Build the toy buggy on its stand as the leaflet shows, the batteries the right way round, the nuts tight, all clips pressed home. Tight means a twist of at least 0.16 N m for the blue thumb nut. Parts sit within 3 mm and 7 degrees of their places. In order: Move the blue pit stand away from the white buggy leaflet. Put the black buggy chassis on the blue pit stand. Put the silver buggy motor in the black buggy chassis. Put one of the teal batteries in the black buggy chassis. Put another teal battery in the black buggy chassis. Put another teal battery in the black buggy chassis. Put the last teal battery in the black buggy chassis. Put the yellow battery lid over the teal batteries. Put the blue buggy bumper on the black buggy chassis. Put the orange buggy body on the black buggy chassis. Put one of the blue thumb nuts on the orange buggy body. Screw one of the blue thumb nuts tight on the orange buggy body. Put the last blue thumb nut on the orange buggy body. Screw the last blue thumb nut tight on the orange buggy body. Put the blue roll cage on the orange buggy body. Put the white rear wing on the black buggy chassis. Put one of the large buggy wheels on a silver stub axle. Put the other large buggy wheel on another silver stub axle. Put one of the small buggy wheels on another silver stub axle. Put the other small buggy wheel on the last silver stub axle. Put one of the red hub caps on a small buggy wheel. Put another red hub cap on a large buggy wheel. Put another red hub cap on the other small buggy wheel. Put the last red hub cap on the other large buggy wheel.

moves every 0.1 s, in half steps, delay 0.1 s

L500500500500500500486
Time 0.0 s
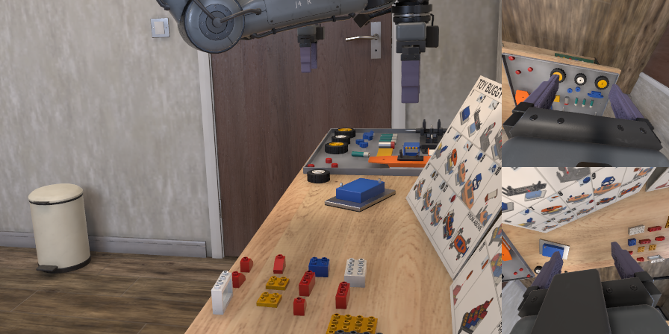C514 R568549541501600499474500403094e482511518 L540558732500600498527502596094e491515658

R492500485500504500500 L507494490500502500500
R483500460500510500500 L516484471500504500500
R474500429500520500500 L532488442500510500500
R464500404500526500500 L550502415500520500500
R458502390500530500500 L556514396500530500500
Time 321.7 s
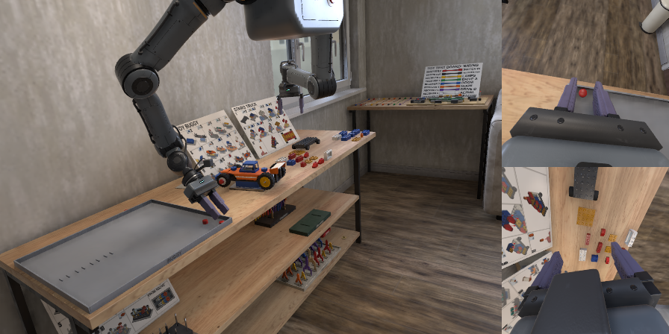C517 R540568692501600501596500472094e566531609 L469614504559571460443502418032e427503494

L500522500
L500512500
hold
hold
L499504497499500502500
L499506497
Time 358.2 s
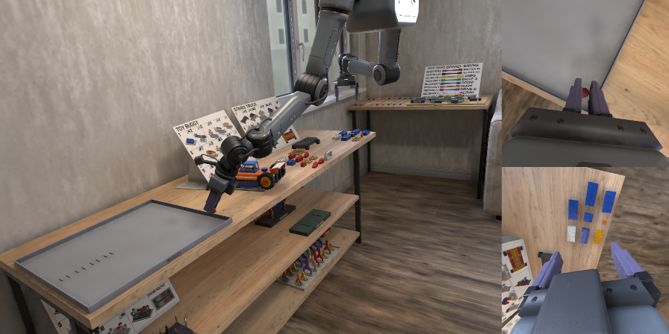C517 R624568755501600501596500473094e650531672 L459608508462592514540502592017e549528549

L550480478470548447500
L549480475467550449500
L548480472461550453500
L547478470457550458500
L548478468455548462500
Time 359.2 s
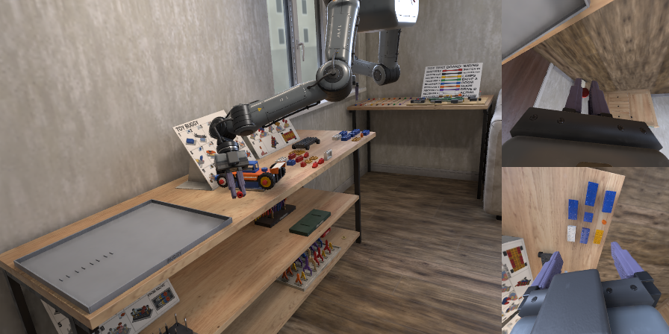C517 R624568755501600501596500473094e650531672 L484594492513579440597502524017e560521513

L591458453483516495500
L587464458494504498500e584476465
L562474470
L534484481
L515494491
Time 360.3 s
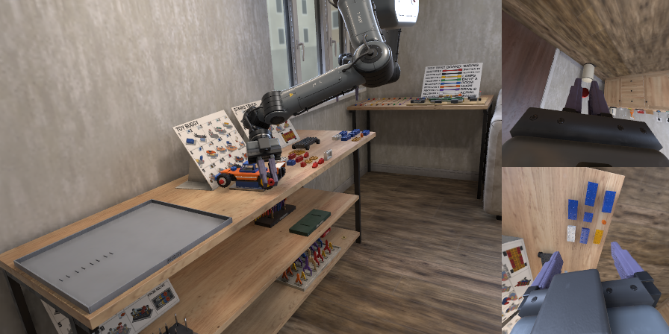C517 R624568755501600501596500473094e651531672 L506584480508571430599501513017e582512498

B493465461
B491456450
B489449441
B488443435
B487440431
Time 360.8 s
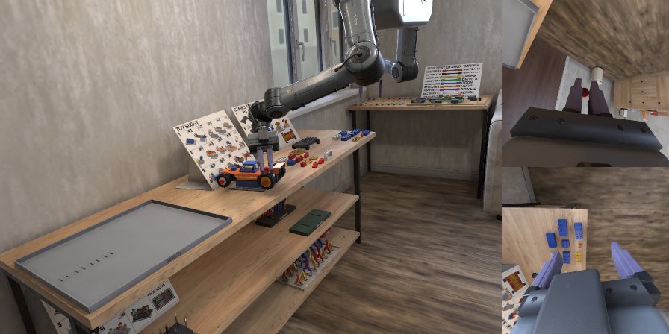C517 R665568766501600501590500457094e678531679 L504584514497571429600501497017e582512519

B486439430
B486440431
B487445436
B489451443
B491459452
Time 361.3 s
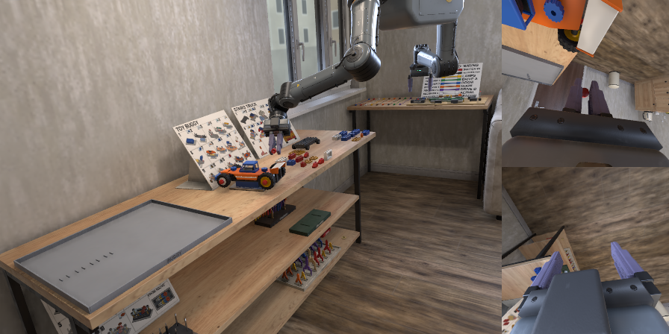C517 R742568769501600501575500433094e732531681 L515584573477571433595501469017e592512558

B494468464
B496479476
B498491489
hold
hold
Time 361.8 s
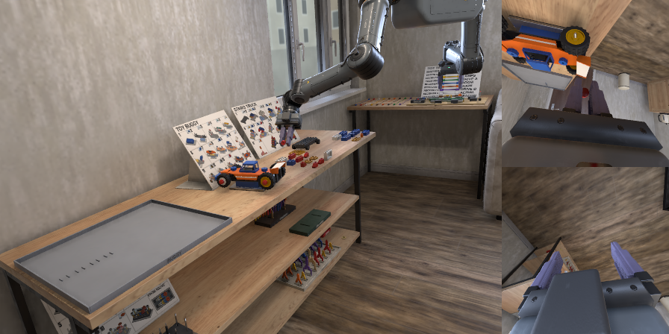C517 R769568764501600501567500426094e746531679 L523584593470571436591501459017e597512567

hold
hold
hold
hold
L499524502
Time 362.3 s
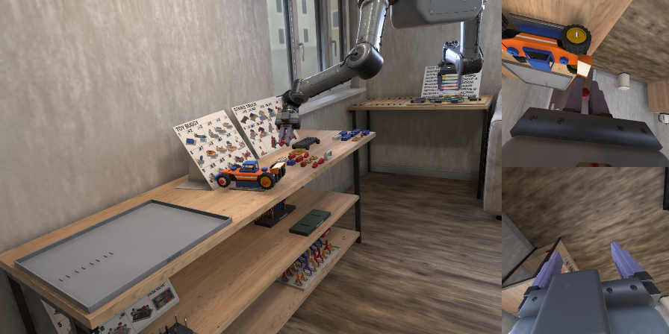C517 R767568764501600501567500426094e746531679 L522584592470571436591501459017e596512567

L497550507
L490562530
L483566551
L482570553500500500500
L487570542
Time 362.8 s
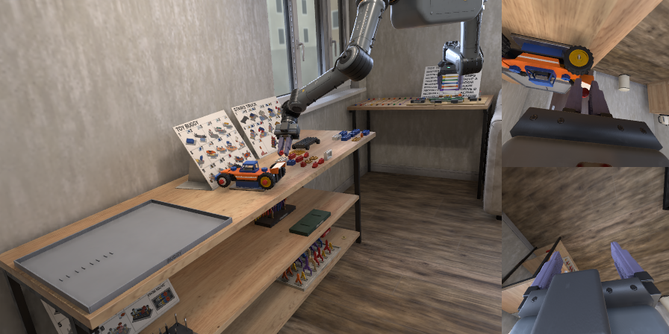C517 R767568764501600501567500426094e746531679 L520599600471570435591501460017e586515579

L494554524
L496532509
L497516501
hold
hold
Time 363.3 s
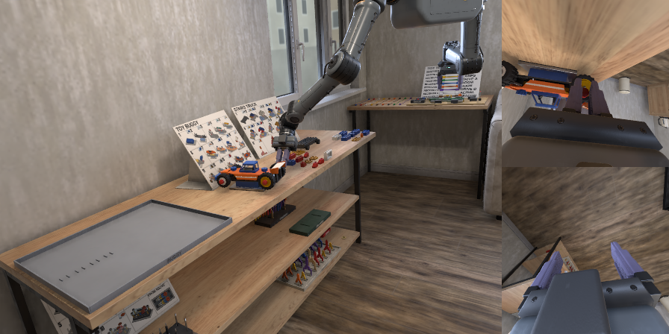C517 R767568764501600501567500426094e746531679 L518610604471570435591501459017e583516585

L502500501
hold
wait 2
L500510500
L501518498
L499516497
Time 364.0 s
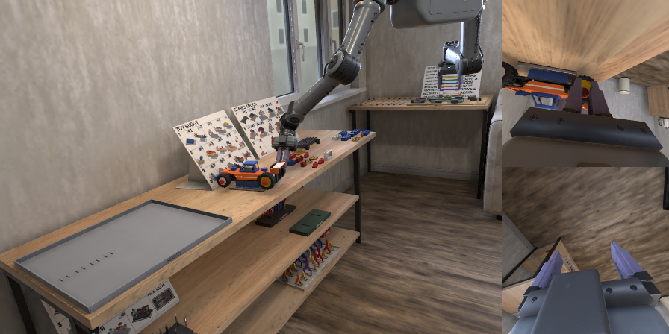C517 R767568764501600501567500426094e746531679 L518611604471570435591501459017e582516586

L498510495
hold
L500502500
hold
hold
hold
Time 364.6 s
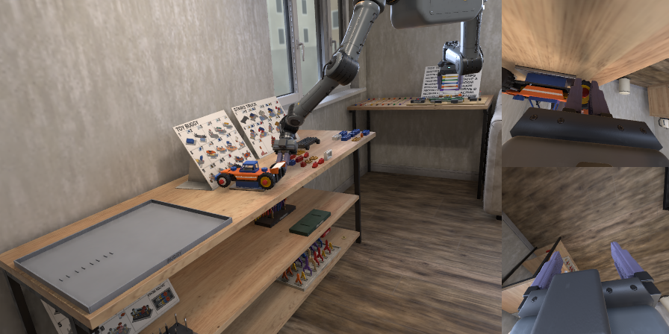C517 R767568764501600501567500426094e746531679 L518613604471570435591501459017e582517587

L500500496
L499500493499498502500
L498500490
L497500492500500500500
L497500492
L496498490
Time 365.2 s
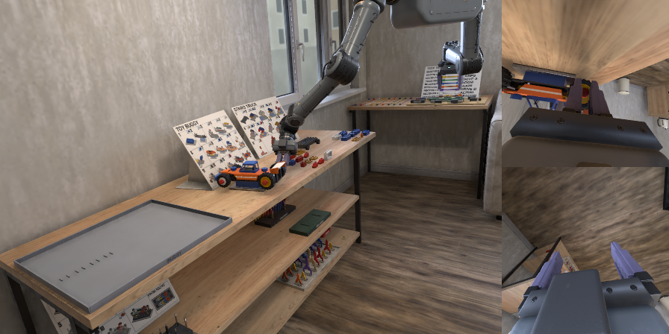C517 R767568764501600501567500426094e746531679 L518613602471570435592501460017e582516586

L496498490
L495498491
L496498494
hold
L498500499
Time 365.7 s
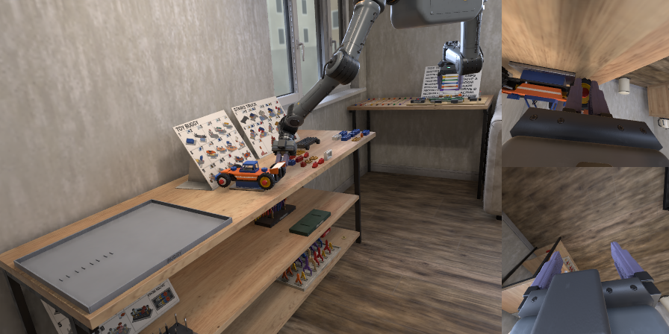C517 R767568764501600501567500426094e746531679 L517613600471570435592501460017e582516585

hold
hold
L496498498
L497500497
L495500496
L495500496500502500500
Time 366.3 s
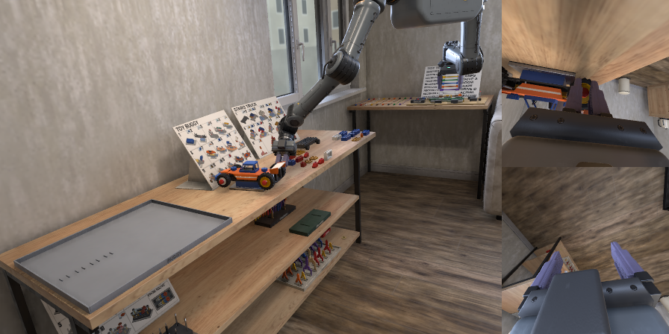C517 R768568764501600501567500426094e746531679 L517613599471570435592501460017e582516585

hold
hold
hold
L498500499
hold
hold
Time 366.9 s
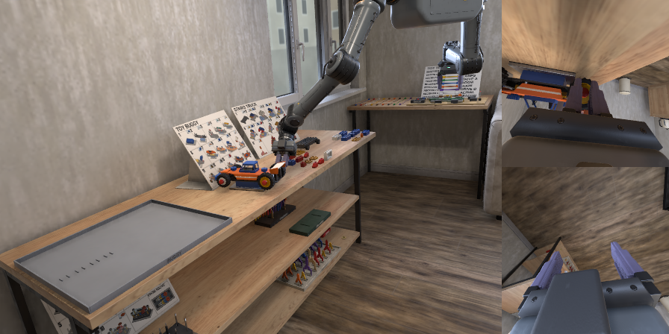C517 R767568764501600501567500426094e746531679 L517613599470570435591501459017e582516585

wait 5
L500500500500500500515
L500500500500500500509
hold
hold
L499496502
L502486510
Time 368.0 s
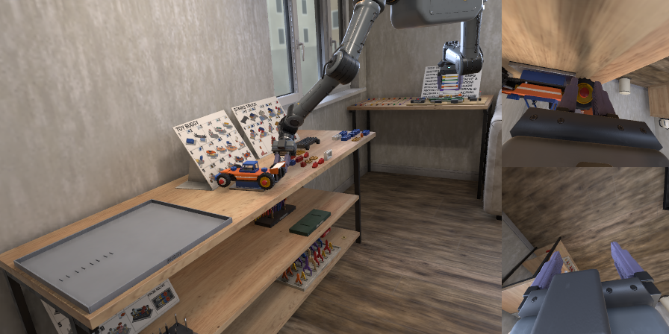C517 R767568764501600501567500426094e746531679 L517613600470570435591501459026e582516585

L505474519
L510468524
L513464527503500499500
L519456527508500497500
L522444524513500495500
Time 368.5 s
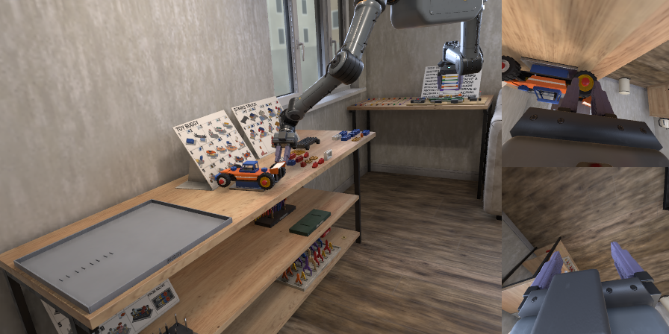C517 R767568764501600501567500426094e746531679 L520603606471573438591501459026e586516581

L524432521518500492500
L525422519522498490500
L527418518524498488500
L526418520524500490500
L525424519521500491500e578540558
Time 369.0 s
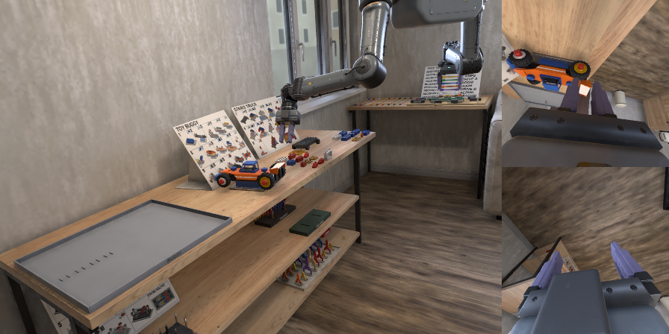C517 R767568764501600501567500426094e746531679 L526584612478585453592502460026e604522579

L523434518519500491500e563536572
L518454514514500493500e542524556
L510472508508500497500
L503488503
L502496501
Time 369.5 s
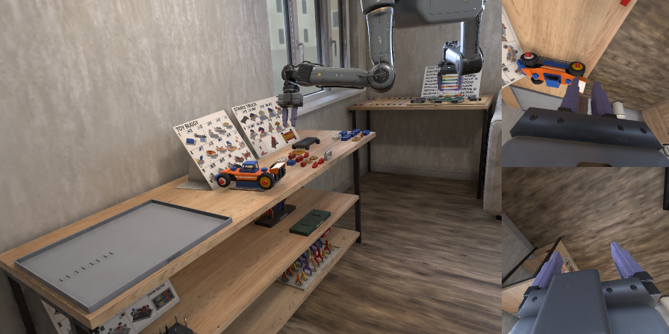C517 R767568764501600501567500426094e746531679 L531570615483592465592502460026e619529593

hold
hold
hold
hold
hold
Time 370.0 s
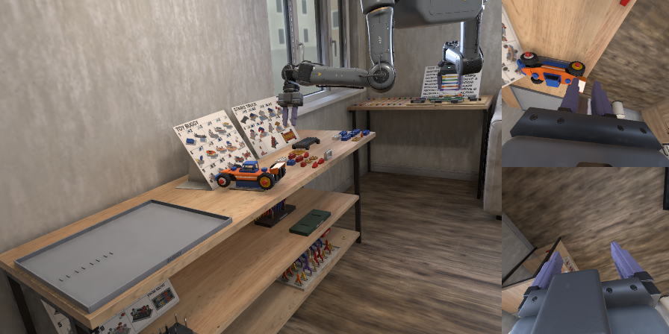C517 R767568764501600501567500426094e746531679 L531570615483592465592502460026e619529593

hold
hold
hold
hold
hold
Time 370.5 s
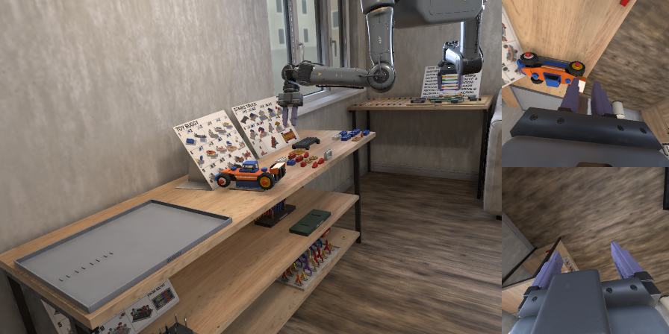C517 R767568764501600501567500426094e746531679 L531570615483592465592502460026e619529593

done
